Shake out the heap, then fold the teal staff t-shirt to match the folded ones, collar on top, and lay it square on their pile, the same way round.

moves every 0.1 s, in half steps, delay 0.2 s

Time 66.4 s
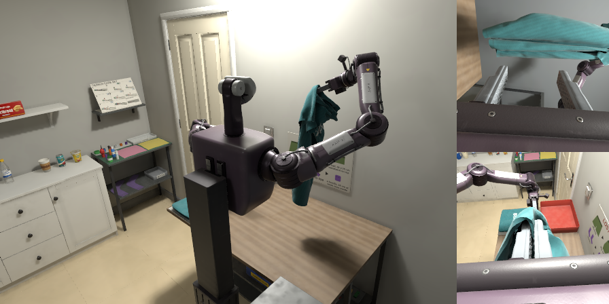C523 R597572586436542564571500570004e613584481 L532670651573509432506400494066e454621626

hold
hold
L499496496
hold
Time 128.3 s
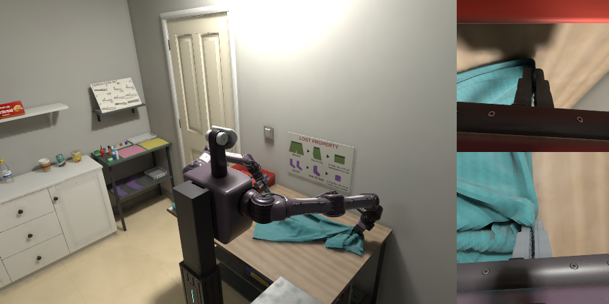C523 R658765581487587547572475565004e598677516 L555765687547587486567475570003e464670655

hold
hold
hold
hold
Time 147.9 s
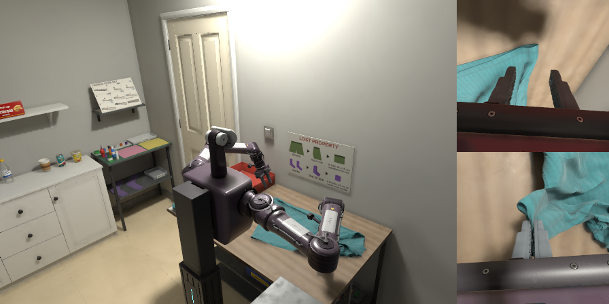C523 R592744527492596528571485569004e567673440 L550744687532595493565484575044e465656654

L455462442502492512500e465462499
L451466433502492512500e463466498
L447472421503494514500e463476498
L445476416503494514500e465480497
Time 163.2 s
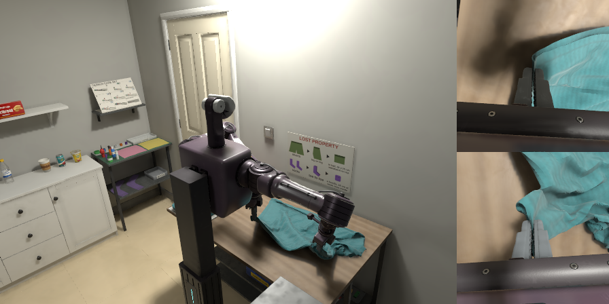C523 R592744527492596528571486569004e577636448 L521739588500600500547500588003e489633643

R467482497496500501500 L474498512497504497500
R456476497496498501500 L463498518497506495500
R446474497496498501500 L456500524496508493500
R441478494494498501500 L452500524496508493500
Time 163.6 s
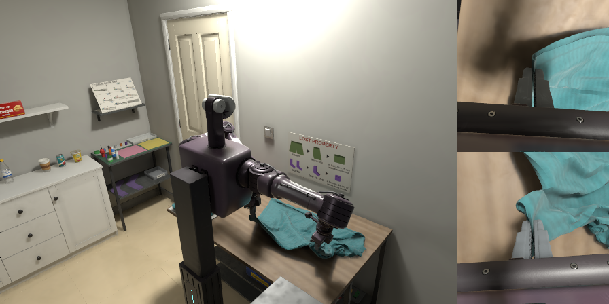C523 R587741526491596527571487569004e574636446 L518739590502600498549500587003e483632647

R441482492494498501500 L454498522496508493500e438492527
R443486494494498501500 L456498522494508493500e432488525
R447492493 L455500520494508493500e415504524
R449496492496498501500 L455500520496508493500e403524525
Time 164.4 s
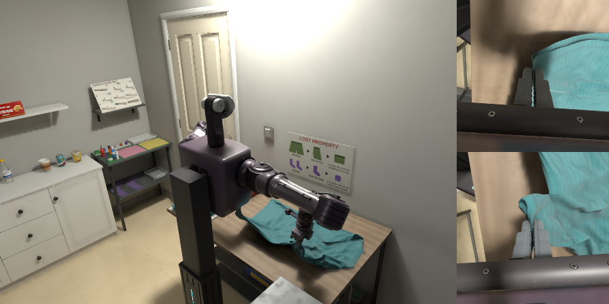C523 R564736524490598519569493572004e572635444 L498739599511599491559500580003e447635657

R455532489497494503500 L453534520500508498500e411532486
R457540491496494501500 L455540518500508498500e424528481
R459546490494494501500 L462542512498508498500e441524482
R461550490496494501500 L467542509498508498500e460518484
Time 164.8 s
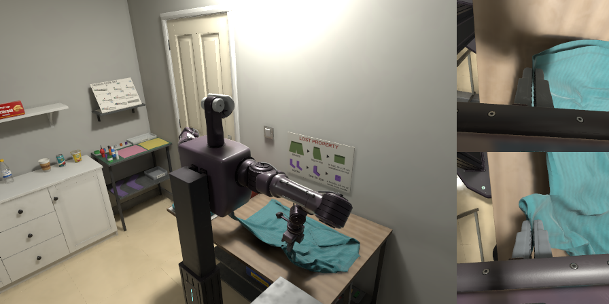C523 R554742522488598515566496575004e577636448 L488746604512599490564500577003e428643654

R467550489496494501500e526524537 L476544501500506498500
R471550488496494501500 L483544495500506500500e495522495
R471552488498494500500 L488544492500506500500e499530494
R478548490500494500500 L490546492
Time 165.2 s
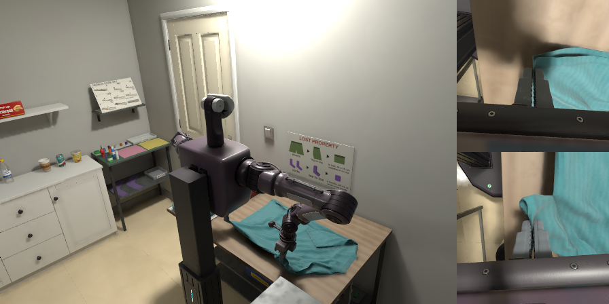C523 R546753520487598511563500578004e584641457 L482756605512599488568500573003e422647652

R482544492 L492544493500502498500
R486538493500496500500 L494540493500504500500
R491526494 L497528495
R495516495 L498516498
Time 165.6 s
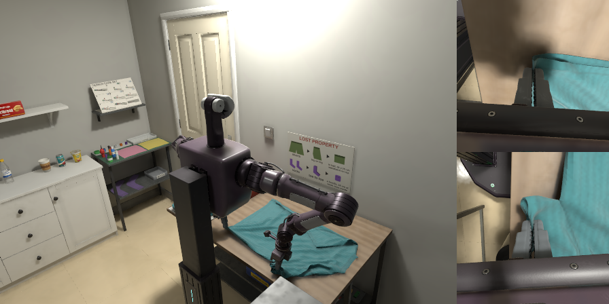C523 R542764518486598510560500580004e587648463 L480766604512599488571500571003e425653651

R497508497
L498500498
hold
hold
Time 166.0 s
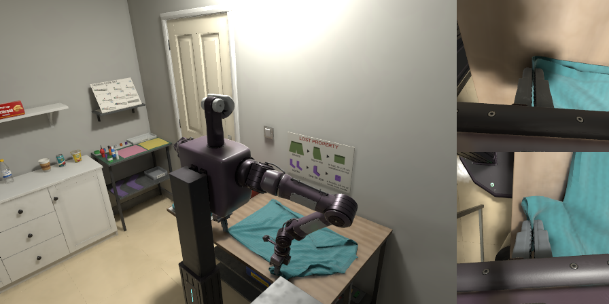C523 R541767518486599510559500581004e587649464 L480770603512599488571500570003e425654651

R500500500 L498502500
R498502500 L498502498
R498506498 L497504497
R498510498500500500530 L495506495500500500530
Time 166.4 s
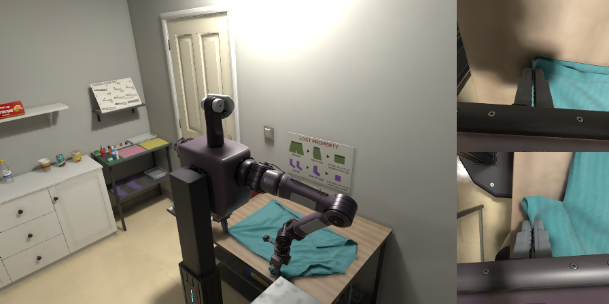C523 R541768518486599510559500581004e588649464 L480770604512599488571500570003e425654651

R498512498 L495508495
R500512498 L495508497
R500508498 L495506497
R498504498
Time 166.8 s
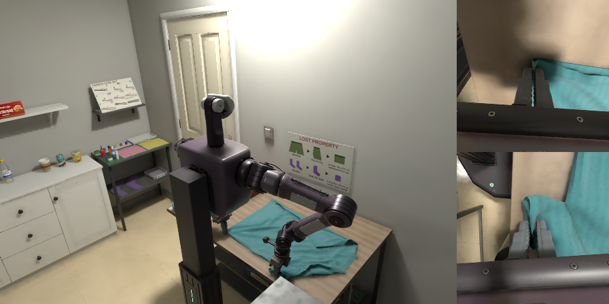C523 R541770518486598510559500581024e588651466 L479772603512599488571500570003e426656651

hold
R500500500
R500500500
hold
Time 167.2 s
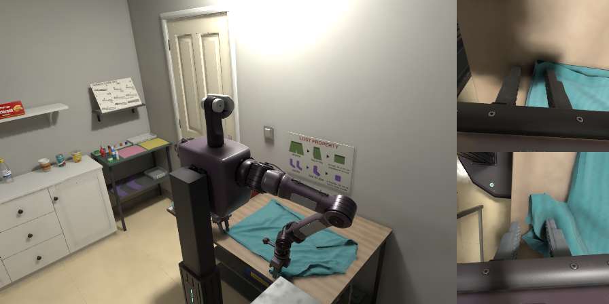C523 R541771518486598510559500581034e588651466 L479772603512599488571500570033e426656651

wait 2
R500488498 L498492500
R500476498 L498482500
R502456500 L496466501
R506442499 L494452501
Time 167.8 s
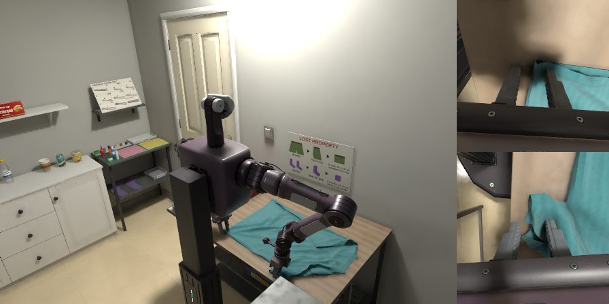C523 R541769518486598510559500581034e588650465 L479771603512599488571500570033e425655651

R516442499 L495444503
R526448499500502498500 L495442505e473466500
R543458499500506498500 L496446509502502500500e479468498
R557466500500506498500 L499450513
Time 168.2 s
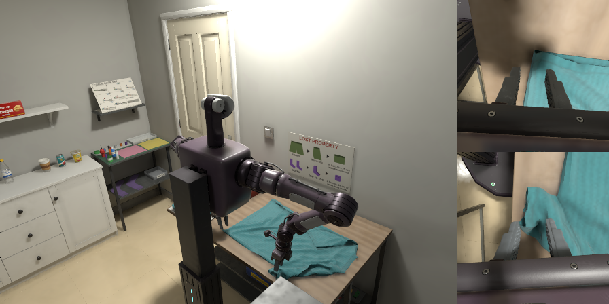C523 R544757518486599510559500581034e583642456 L478760604512599488571500570033e418648650

R572470501500506498500 L503450516502500500500
R584472503500506498500 L506450519
R593476503502506498500 L509452525502500502500
R597478504501508496500 L513454530502500502500
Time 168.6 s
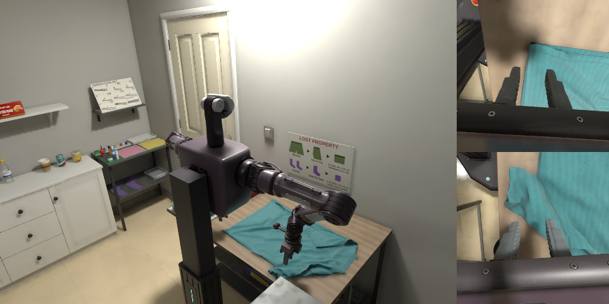C523 R558750518488599511563499578034e579636450 L478749607512599489571499570033e413643649

R597478504499506496500 L517454533502500500500
R595476506500506498500 L520454537502500500500
R588472510500506498500 L523456542502500502500
R582470511499506496500 L526458546502500502500
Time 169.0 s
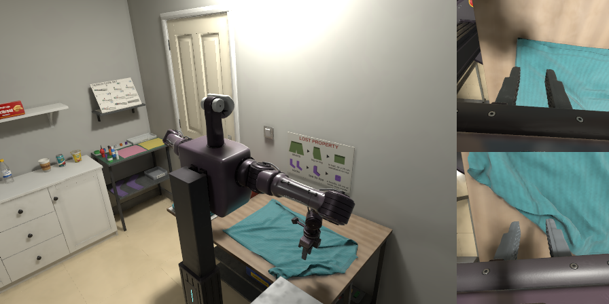C523 R580745519491599512567497574034e578635449 L482738614512599491571498570033e411639649

R579470514501504496500 L529460549502500500500
R575468515501502496500 L530462553504502499500
R575466517499502496500 L534464556
R575466517499502496500 L537466560502500500500e532482514
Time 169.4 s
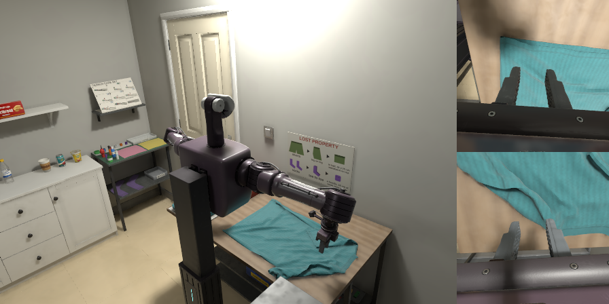C523 R599738522493599512569496572034e580635452 L488729625512599492572497570033e414636650

R576466519501502496500 L540470565
R574466519501502496500 L543472569502500502500
R572464522499502494500 L546474570
R570464522 L546476572504500499500
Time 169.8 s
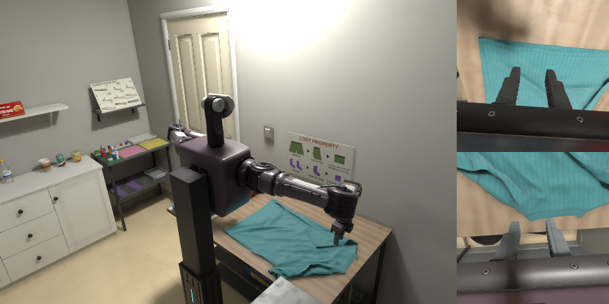C523 R616731526496599513570494571034e585636458 L498722639512599494572496570033e421633653

R564466521499502496500 L545480568
R553472519 L539486559
R535480513e516492529 L527490541502500500500e535488509
R520486508502500498500 L514494526
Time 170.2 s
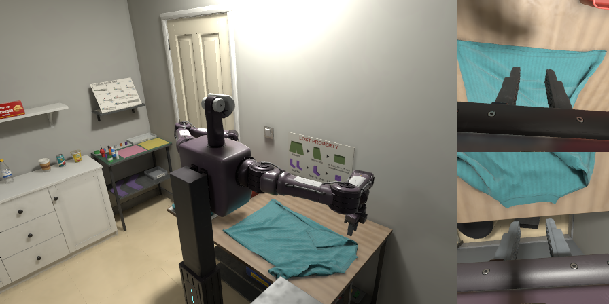C523 R632724531499599512571492570034e590636466 L508717654511599495572495569033e430631655

R509490502 L504496511
R498496498500500498500
hold
hold
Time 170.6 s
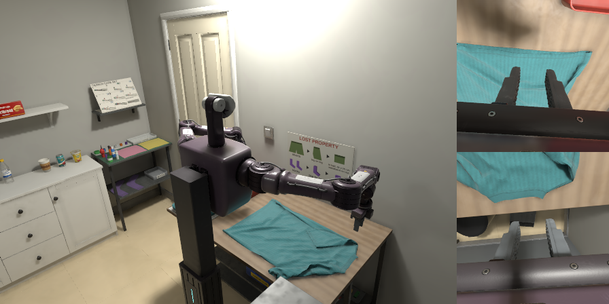C523 R636721532500599513571491570034e591635467 L512716659511599496572495569033e432630656

hold
hold
R498502498 L496502499
R498512498e504514507 L496512499e504512501
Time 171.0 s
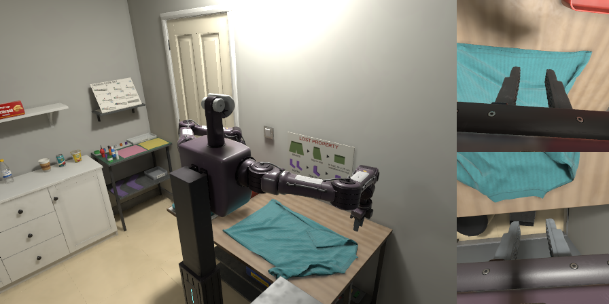C523 R636721532500599512571491570034e591635467 L512716659511599496572494569033e432630656

R498524498e504528507 L498524498e506526501
R498536500e504536507 L498536500e506536501
R498544500e504542507 L498546500e506544501
R498546500e504544507 L498548500e506546501
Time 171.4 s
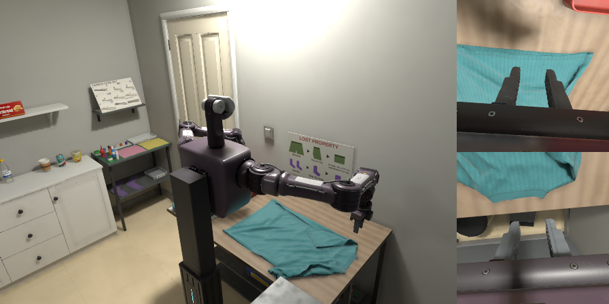C523 R636726532500599512571491570034e591640468 L512720659512599496572494569033e432635656

R496542499e503542505 L498542498e506544501
R496540499e503542505 L498540498e506542501
R498538498e503544505 L498540498e506542501
R498540498e504544507 L498542500e506544501
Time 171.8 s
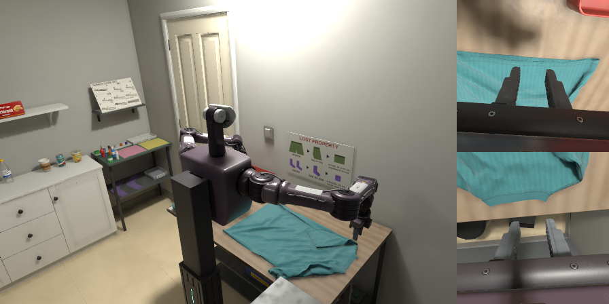C523 R636736532500599512571491570034e591649468 L512731659511599496572495569033e432645656

R498536498e503538505 L498536500e504538501
R498534500e503536505 L498534498e504536501
R498538500e503542505 L498538498e504540501
R496542499e503546505 L496542499e504544501
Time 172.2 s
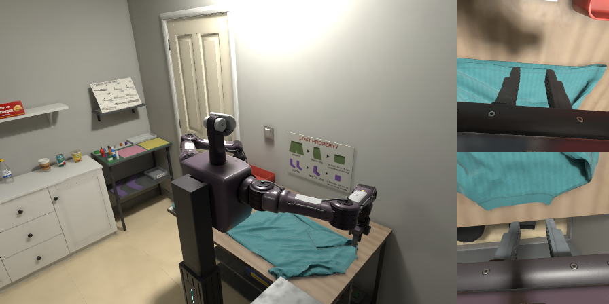C523 R636745532500599512571491570034e591658468 L512740659511599496572494569033e432654656

R498536498e503542505 L498538500e504542501
R498530500e503538505 L498532500e504538501
R498522500e503534505 L498522498e504532499
Re503520505 L498510498
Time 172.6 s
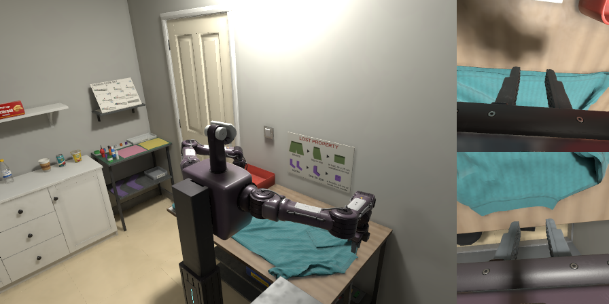C523 R636754532500599512571491570034e591668468 L512749659511599496572494569033e432663656

hold
hold
L496502499
hold
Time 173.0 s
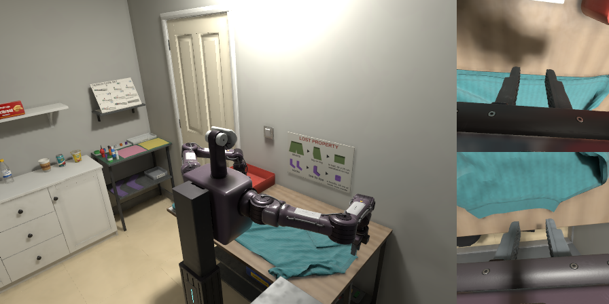C523 R636756532500599512571491570034e591670467 L512751659512599496572494569033e432664656

R498500500500500500503 L498500500500500500511
R496500501500504500500 L500500500
R493500504500508500500 L502502502
R490500508500514500500 L509504504
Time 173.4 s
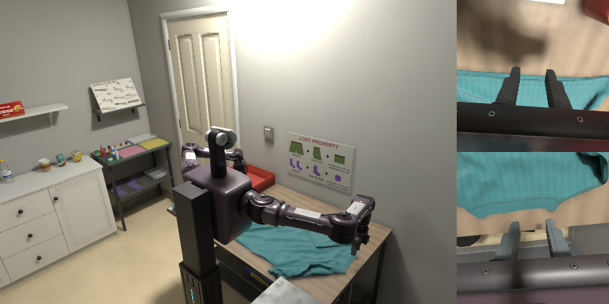C523 R636756532500599512572491569036e591670467 L512751659511599496572495569033e433664656

R486500511500522502500 L516504507
R481502516498530502500 L520506508
R479504519498534502500 L525506511500500502500
R480504521498534502500 L525506511
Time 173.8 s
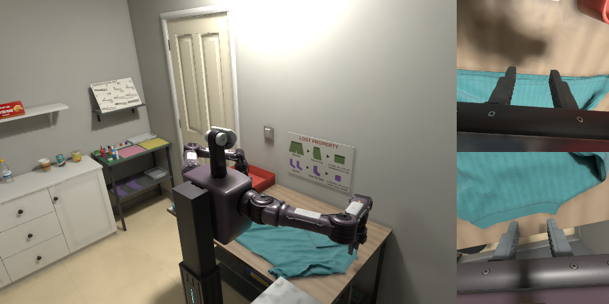C523 R633757535501599512582493556037e591670468 L515752661511599496572495569044e436665656

R479502519498536502500 L525508511
R477502519498536502500 L525508511500500500500
R477502519500534502500 L525506511
R479502519500536500500 L525506511500500500500
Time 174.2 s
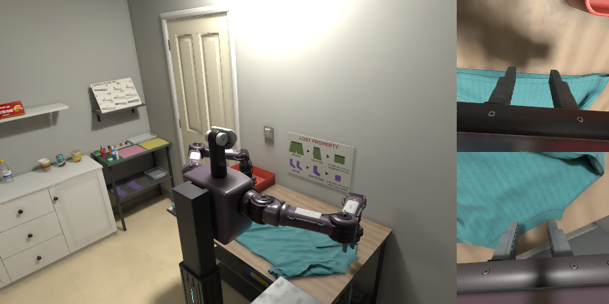C523 R629758539502599510595495532037e592671470 L522754664510599496572496569044e444665657

R479502519498536502500 L525506511
R477504519498536502500 L525506511500500502500
R477504519498536502500 L525506511
R477502519498534502500 L525506511
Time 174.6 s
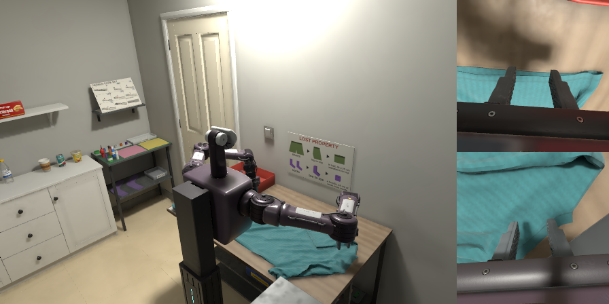C523 R625759544504600508600496504037e593672472 L528756666509599496572496569044e451666657

R477502519500534502500 L525506511
R477502519500536502500e509498525 L525508511500500500500
R479502519498536502500 L524508509
R480502521498534502500 L525506511500500502500
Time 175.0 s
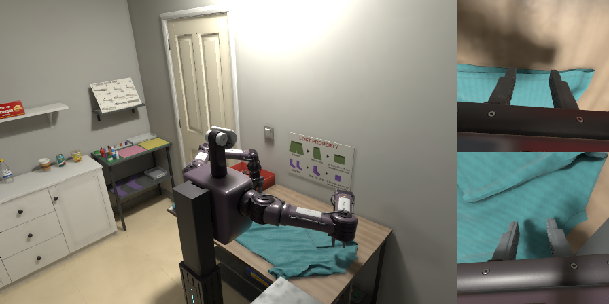C523 R620760548504600507597498477037e595673476 L534758669509600496572497569044e459667656

R477504519498536502500 L523506512
R477502519500536502500 L525506511
R477502517500536502500 L525506511
R477502519498534502500 L524506509500500500500
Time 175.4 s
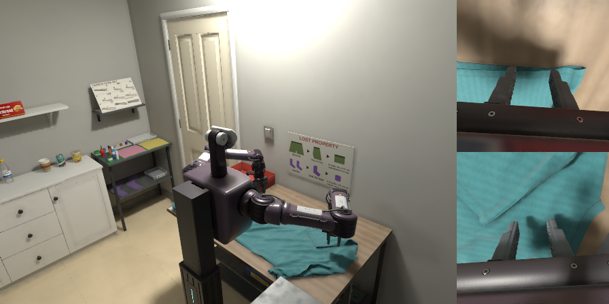C523 R616761553504600505587499451037e596674480 L540759672507600495572498569044e467668654

R477504519498534502500e509498531 L524506509
R479504519498536502500e509492533 L523508512500500502500
R477502519498536502500 L523506512
R477502519498536502500e504502530 L525506511
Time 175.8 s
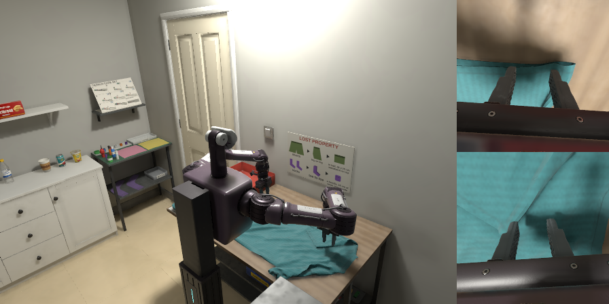C523 R612762557503600503570500429037e597674485 L546761674506600495572499569044e476670651

R477502519500536502500e505496534 L525506511
R477504519500534502500e506492529 L524506509500498500500
R477502519498534502500 L522510510
R478500521498536502500 L523506512500500502500
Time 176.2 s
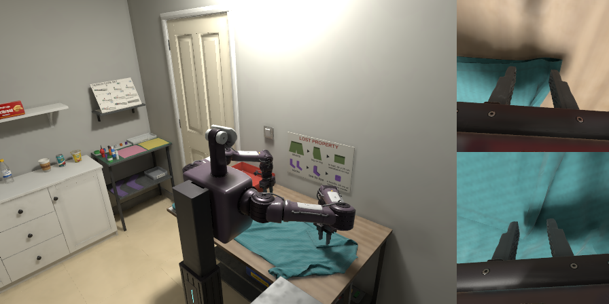C523 R607763562502600502549500413037e599673491 L552763677506600495572499570044e486672645

R477502519498536502500 L521508510e581526428
R481504516500532502500 L520508508502498500500e566532433
R483502516500528502500 L518500506502500500500e544536446
R484500510498520500500 L511498502e522524471
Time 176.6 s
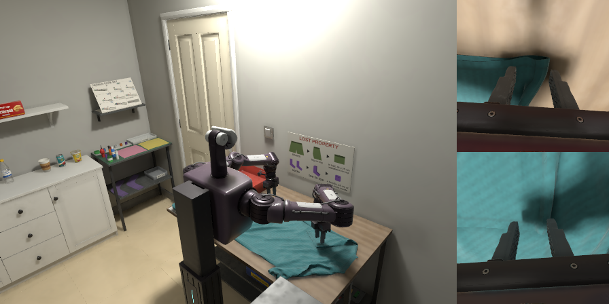C523 R603764566501600500524500403037e599674496 L558765680505600495571500570044e500677632

R490498508500512500500e499512513 L504496499e505504493
R493498504500506500500 L496500501
hold
L493498495
